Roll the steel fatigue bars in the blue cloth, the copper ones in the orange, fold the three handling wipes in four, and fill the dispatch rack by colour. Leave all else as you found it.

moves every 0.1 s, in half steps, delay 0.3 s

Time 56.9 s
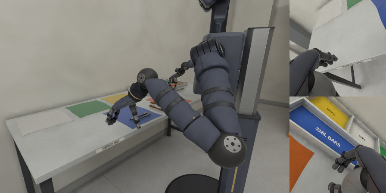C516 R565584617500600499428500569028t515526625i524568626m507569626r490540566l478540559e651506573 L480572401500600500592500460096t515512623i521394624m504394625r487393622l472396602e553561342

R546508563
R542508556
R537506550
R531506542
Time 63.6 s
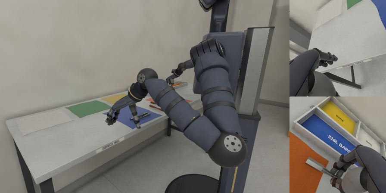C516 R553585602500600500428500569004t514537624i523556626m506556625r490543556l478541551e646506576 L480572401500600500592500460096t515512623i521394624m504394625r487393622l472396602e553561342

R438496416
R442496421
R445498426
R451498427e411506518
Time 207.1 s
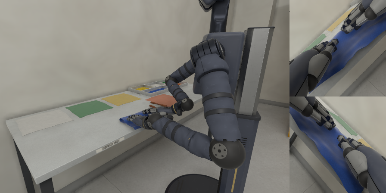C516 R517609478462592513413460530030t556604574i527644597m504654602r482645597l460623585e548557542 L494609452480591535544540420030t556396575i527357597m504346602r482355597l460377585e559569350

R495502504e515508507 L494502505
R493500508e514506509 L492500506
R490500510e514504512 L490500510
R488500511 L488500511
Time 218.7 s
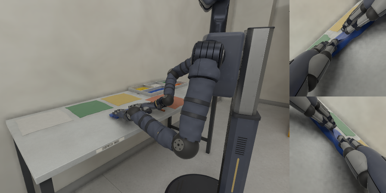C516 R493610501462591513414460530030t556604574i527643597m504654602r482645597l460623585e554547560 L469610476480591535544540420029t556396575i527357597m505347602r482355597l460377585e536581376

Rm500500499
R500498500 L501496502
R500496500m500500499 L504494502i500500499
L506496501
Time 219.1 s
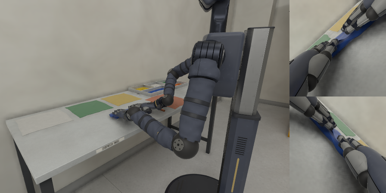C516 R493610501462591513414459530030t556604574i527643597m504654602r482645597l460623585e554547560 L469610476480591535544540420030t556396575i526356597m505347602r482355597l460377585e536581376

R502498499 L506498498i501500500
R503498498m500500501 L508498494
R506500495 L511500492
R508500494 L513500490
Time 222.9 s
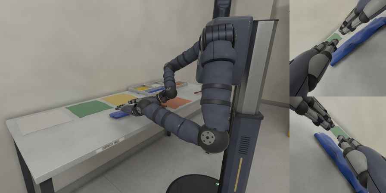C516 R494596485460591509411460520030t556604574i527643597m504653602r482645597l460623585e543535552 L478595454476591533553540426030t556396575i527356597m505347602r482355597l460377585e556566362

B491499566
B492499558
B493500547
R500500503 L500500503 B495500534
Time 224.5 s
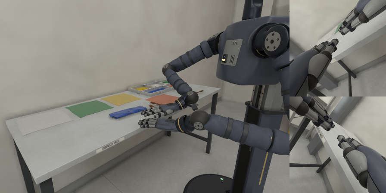C516 R520595446459591494410459486030t556604574i527643597m504653602r482645597l460623585e540535526 L516595411465591522576541450030t556396575i527356597m505347602r482355597l460377585e621566354

R504498502 B498500466
R502498503 L502498503 B497500456
B496500448
B496500441
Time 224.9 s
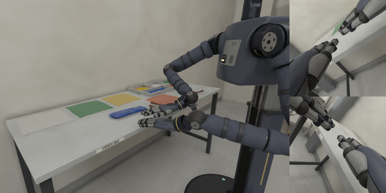C516 R519596450460591495409460489030t556604574i527643597m504653602r482645597l460623585e544535529 L514595416467591523575540447030t556396575i527356597m505347602r482355597l460377585e618566355

R501500502 B496500435
L501498502 B495500430
R501500502 B494500426
B494500422
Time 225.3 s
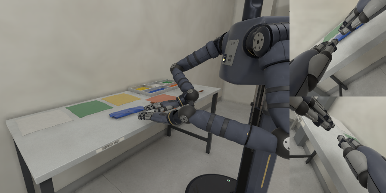C516 R523596467460591501409460503030t556604574i527643597m504653602r482645597l460623585e559535541 L512595434471591528566540437030t556396575i527356597m505347602r482355597l460377585e606566358

L501500502 B495500420
B495500419
B494500419
B494500420
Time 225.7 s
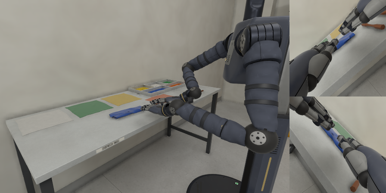C516 R532596490461591510412459523030t556604574i527643597m504653602r482645597l460623585e583535555 L514595460478591534550540424030t556396575i527356597m505347602r482355597l460377585e589566365

B495500423
B495500428
B495500433
L499500498 B495500439
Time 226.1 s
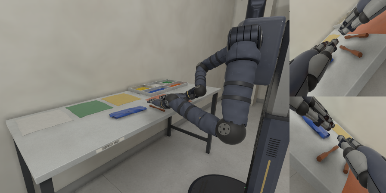C516 R547596512464591519420460544030t556604574i527643597m504653602r482645597l460623585e613535563 L523595487486591538530540414030t556396575i527356597m505347602r482355597l460377585e572567378

B496500446
B497500455
R499500498 L499500498 B497500464
B498500473
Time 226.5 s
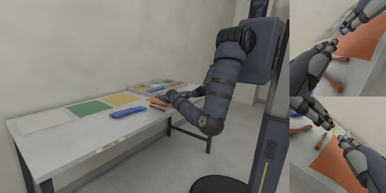C516 R564596528469591526430460559030t556604574i527643597m504653602r482645597l460623585e639535564 L535595508495592540512540409030t556396575i527356597m505347602r482355597l460377585e561567391

B499500482
R499500498 L499500498 B499500492
R497500500 L499500498
hold
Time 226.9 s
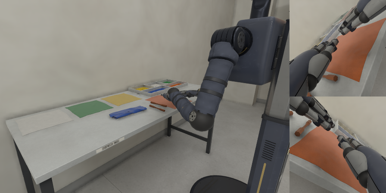C516 R575596534472591530438459567030t556604574i527643597m504653602r482645597l460623585e653535562 L544595519499591540501540409030t556396575i527356597m505347602r482355597l460377585e556566399

hold
hold
hold
R499510498 L492492499496506501500
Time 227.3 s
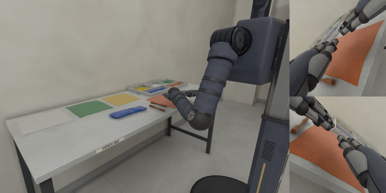C516 R576596535473591530439459568030t556604574i527643597m504653602r482645597l460623585e655535561 L545595519500591540500540409030t556396575i527356597m505347602r482355597l460377585e555566400

R499522498 L482484493493512500500
R498532497 L474480492490514500500
R496536498 L473480490490516500500
R496536498e492514489 L471478491488518501500
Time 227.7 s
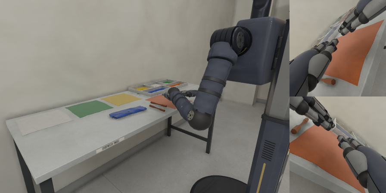C516 R576596535473591530439459568030t556604574i527643597m504653602r482645597l460623585e654535561 L545595519500592539499539408030t556396575i527356597m505347602r482355597l460377585e553566400

R498536497e492514489 L470476490488518501500
R498530497e494514489 L470476490488518501500
R498526497e497512490 L471478491488520501500
R499522498e497510490 L474482495488520501500
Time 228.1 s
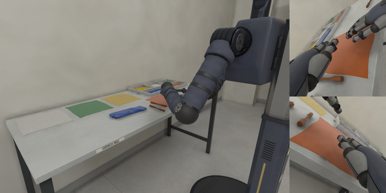C516 R575604534473591530438460568030t556604574i527643597m504653602r482645597l460623585e654539558 L539590517504595532487532406030t556396575i527356597m504347602r482355597l460377585e540559401

R500520497e497508492 L475486496490520503500
R500518500 L479488498491520504500
R500514500 L480490500491520504500
R500510500 L480492500491522504500
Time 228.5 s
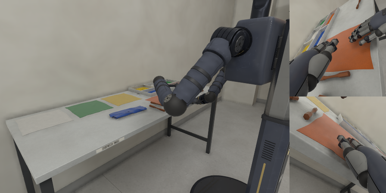C516 R574610534473591530439460568030t556604574i527643597m504653602r482645597l460623585e653541556 L533586515507597523473524407030t556396575i527356597m504347602r482355597l460377585e529552404

R502508499 L480492503491524504500
R503504498 L481494504490524507500
R504500499 L484494505490524507500
R508500497 L485494503492524506500
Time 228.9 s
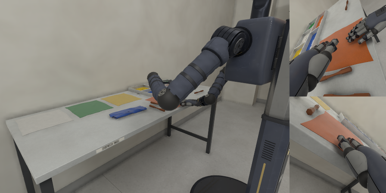C516 R574613534473591530439459568030t556604574i527643597m504653602r482645597l460623585e652543555 L528584514506599515458516411030t556396575i527356597m504347602r482355597l460377585e524548409

R512500496 L484496505491524504500
R515500494 L485496503491522504500
R518500494 L485496503494520505500
R518500494 L488496504495518504500
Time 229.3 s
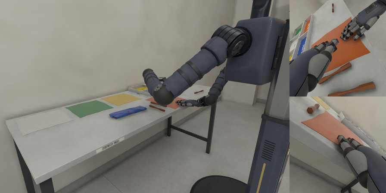C516 R575614533473591530439459568030t556604574i527643597m504654602r482645597l460623585e653543555 L524582515503600507441508419030t556396575i527356597m504347602r482355597l460377585e520545417

R518500494 L491496502495514504500
R517500493 L496496501
R517500493e504498502 L498498501498502501500
R515500494
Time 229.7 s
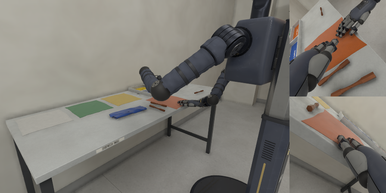C516 R579614532473591530439459568030t556604574i527643597m504654602r482645597l460623585e655544555 L521582515501600501429502429030t556396575i527356597m504347602r482355597l460377585e518543424

R512500496
hold
R503500500
hold
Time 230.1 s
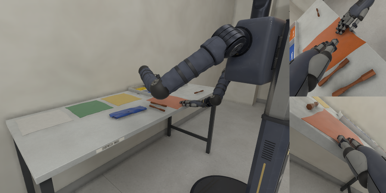C516 R582614531473591530439459568030t556604574i527643597m504654602r482645597l460623585e657544555 L520581515500600500427500432030t556396575i527356597m504347602r482355597l460377585e517542426

hold
R500500500499500498500
hold
R502500499496500498500
hold
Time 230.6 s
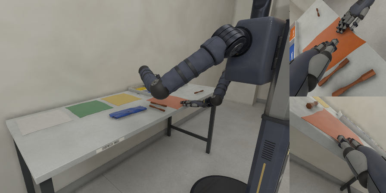C516 R583614531473591530439459568030t556604574i527643597m504654602r482645597l460623585e658544555 L520581515500600500427500432030t556396575i527356597m504347602r482355597l460377585e517542426

R503500498499500498500
R505502496
R509502496m500498501
R512500496
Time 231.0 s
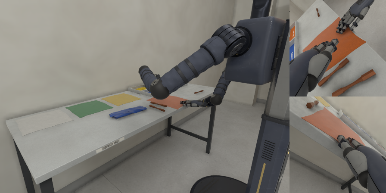C516 R584614530474592528438461568030t556604574i527644597m504654601r482645597l460623585e658543556 L520581515500600500427500432030t556396575i527356597m504347602r482355597l460377585e517542426

R512500496
R512502496
R514502495
R515502494m500498502
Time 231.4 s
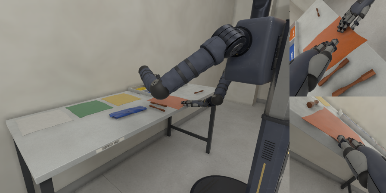C516 R585614530474592529438461568030t556604574i527644597m504654601r482645597l460623585e659544556 L520581515500600500427500432030t556396575i527356597m504347602r482355597l460377585e517542426

R514500495
R513500498m500498503
R512502499
R510502497
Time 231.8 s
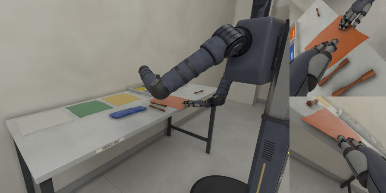C516 R588614528474592529438461568030t556604574i527644597m504654601r482645597l460623585e661544556 L520581515500600500427500432030t556396575i527356597m504347602r482355597l460377585e517542426

Re497498502
hold
hold
Rm500497503
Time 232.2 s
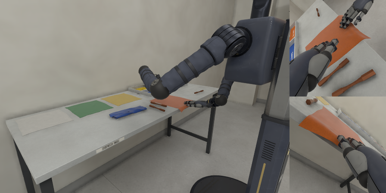C516 R591614528474592529438461568030t556604574i527644597m505654601r482645597l460623585e662545556 L520581515500600500427500432030t556396575i527356597m504347602r482355597l460377585e517542426

hold
Rm500497504
Ri500499500
hold
hold
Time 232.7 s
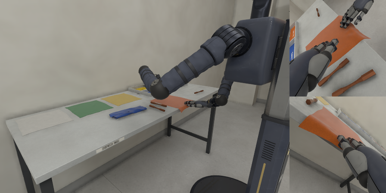C516 R591614528474592529438461568030t556604574i527644597m504654601r482645597l460623585e662544556 L520581515500600500427500432030t556396575i527356597m504347602r482355597l460377585e517542426

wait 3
Lt504502501i499502502
Rm500496504 Lt520521513i499511511m500507507r500511510l500503503
Lt520551532i498521519m501523517r503553524l502522516
Lt496578545i498529522m502534521r506593502l512564513
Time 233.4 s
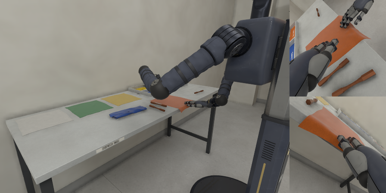C516 R591614528474592529438461568030t556604574i527643596m504654602r482645597l460623585e662544556 L520581515500600500427500432030t556396575i527356597m504347602r482355597l460377585e517542426

Lt452591538m502534515r507589462l517578482
Lt442570519i498518509m501525507r505551446l514558459
Lt457540503l510521465
Lt481517497
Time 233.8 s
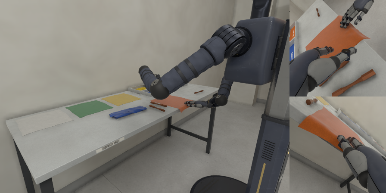C516 R591614528474592529438461568030t556604574i527643596m504654602r482645597l460623585e662544556 L520581515500600500427500432054t576441604i525376615m505368618r485409620l465403602e517542426

Lt493502500i500502501m500503500l501500494
R500496500 L500502500t497490500i500509500m500510500
R501486502498500497500 L500504500t498489501i500511500m500512500
R501478504496500498500 L500506500t499488501i500511500m500512500
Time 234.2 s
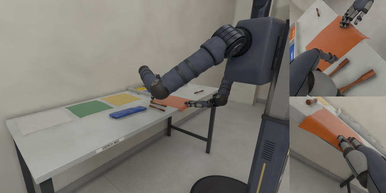C516 R591614528474592529438461568030t556604574i527643596m504654602r482645597l460623585e662544556 L520581515500600500427500432096t518510624i523396625m506393625r490460567l478461564e517542426

R499472506496500498500m500500501 L500506500t500493499i501511500m500512500
R499470506498500497500m500502497 L500508500t500496498i501512500m500512500
R502470506496500495500e501480514 L500508500t500493499i500511500m500512500
R504470512495500496500m500503496e504472519 L500508500t500489500i500511500m500512500
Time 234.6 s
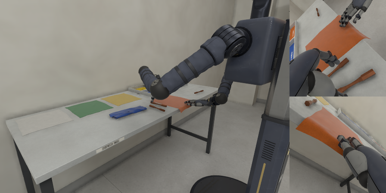C516 R591611528475593528438463569028t556604574i527643597m504650605r482645597l460623585e662543557 L520582515500600500427500432078t515499626i523408625m506405625r490460566l479461560e517543426

R504470522495500496500m500503496 L500508500t500488500i500512500m500512500
R507470537496502495500 L500508500t500489500i500507500m500512500
R512470550495502496500 L500508500t500490500i500506500m500505500
R516470565495500496500 L500508500t500498500i500501500m500501500
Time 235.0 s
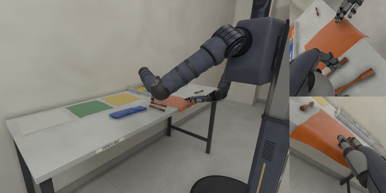C516 R591605530477594525437466570028t556604574i527643597m504651606r482645597l460623585e663538561 L520584515500600500427500432055t515491624i524421626m506420625r490460566l479461560e518543426

R520468577494500495500e554434532 L501508502t500497499i500505499m500503499r500500499
R523468585494502495500e557430527 L501508502t500497500i500501500m500503500r500499500
R525470591494502495500e561432519 L500510500t500496500i500501500
R526472593494502495500e564436512 L499510498t500499500m500499500
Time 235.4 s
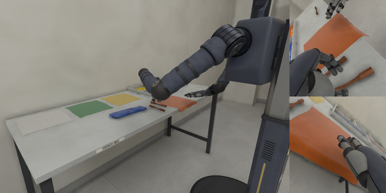C516 R594598540481596522436471571028t556604574i527643597m504651606r482645597l460623585e671529566 L520586515500600500427500432034t515479624i524430626m506429625r490460566l479461560e518543426

R528476591494502495500e562442506 L502510499t500494499i499503499m500503499r500500499
R529478586494500495500e557450500 L500508500t500499500i499500500m500499500r500501500
R528482579494500495500e548458497 L500510500i500499500m500500501
R526484573495502496500e539464496 L500510500t500501501m500499501
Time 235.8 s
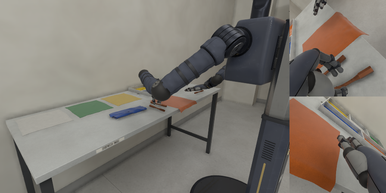C516 R599592559485597517436477573028t556604574i527643597m504651606r482645597l460623585e684514571 L520588516500600500427500432029t515476624i524432625m506432625r490459566l479461559e519544426

R526488568496500495500e534470495 L500510500
R527490567496500495500e528474494 L500508500
R529492566495500496500e525476494 L500508500
R532492566495500496500e521474495 L500508500
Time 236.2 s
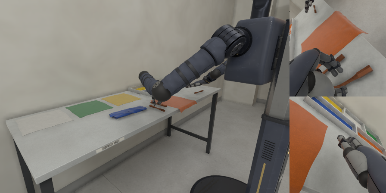C516 R605588577489599512436483575028t556604574i527643597m504651606r482645597l460623585e695505571 L520590516500600500427500432028t515475624i523432625m506432626r490460566l479461559e519545426

R532492566495500496500 L500508500
R532492566496500495500 L500508500
R530494565496500495500 L500510500
R532494563495502496500e508492497 L500510500
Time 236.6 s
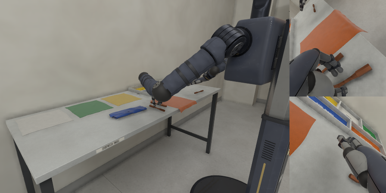C516 R612586591492599509435488575028t556604574i527643597m504651606r482645597l460623585e701499570 L520592516500600500427500432028t515475625i524431625m506432626r490460566l479461559e520545426

R531494562495502496500e506494498 L500508500
R530494557496500495500e506492498 L502508499
R528494554496500495500e500498500 L502508499
R525496551498500497500e500498500 L500508500
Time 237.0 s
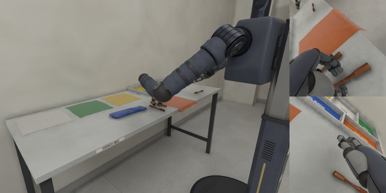C516 R618585605495600505435493575028t556604574i527643597m504651606r482645597l460623585e703495569 L520594516500600500427500432028t515475625i524431625m506432626r490460566l479461559e520546426

R524498547498500497500e498498501 L500508500
R523498541498500497500e494498502 L500508500
R519494539496500498500e498502501 L499504498
R512496526 L499504498
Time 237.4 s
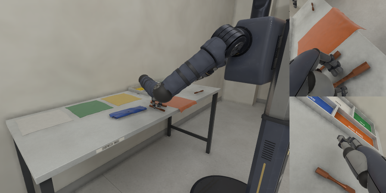C516 R625584617498600502435497576028t556604574i527643597m504651606r482645597l460623585e704494569 L520596516500600500427500432028t515475625i524431625m506432626r490460566l479461559e521546426

R506500511
hold
L502500499
hold
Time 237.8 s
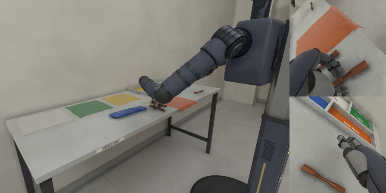C516 R629584625500600499435500576028t556604574i527643597m504651606r482645597l460623585e703495569 L520597515500600500427500432028t515475625i524431625m506432626r490460566l479461559e521548426

hold
hold
R502502499
hold
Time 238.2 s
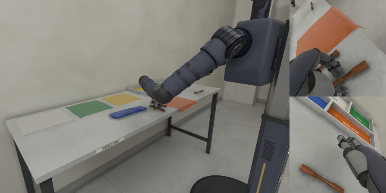C516 R629583625500600500435500576028t556604574i527643597m504651606r482645597l460623585e703495569 L520597516500600500427500432028t515475625i524431625m506432626r490460566l479461559e521548426

hold
Rm500500499
Rt504498502i500498503m500499501
Rt520479513i499490512m501493506r500489510l500498502
Rt520449532i498480519m501484511r502450523l503474517
Rt496422545i498472521m502471514r506408503l512434512
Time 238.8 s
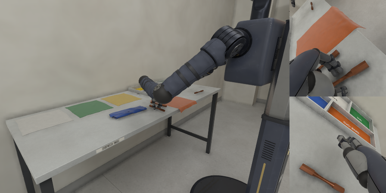C516 R629584625500600500435500576027t556604574i527643597m504649607r482645597l460623585e703495569 L520597515500600500427500432028t515475625i524431625m506432626r490460566l479461559e521548426

Rt452409538i498473517m501469511r507410465l517422481
Rt442430519i499482509m501475505r505447448l513445458
Rl509480466
Rt481483497l504498487
